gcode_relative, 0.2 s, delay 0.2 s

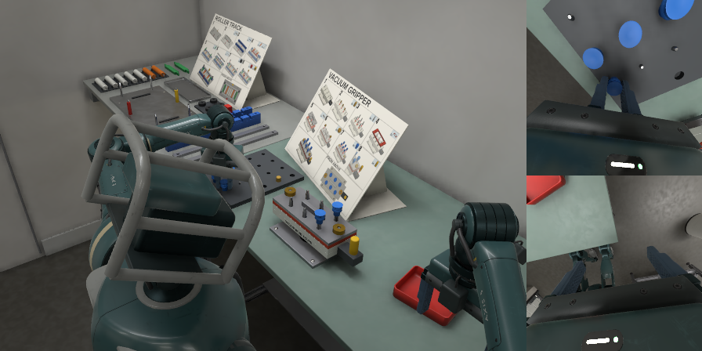R 375 -282 200, 0 0 -100, 0 -100 0, 110. L 412 494 35, 1 0 -100, 72 -70 1, 23. Base. Camera -160 -534 821, 48 69 -54, 82 -57 -1

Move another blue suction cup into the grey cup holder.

T2 G91 G1 X0.0 Y0.0 Z0.0 A0.0 B0.0 C0.0 S40.2
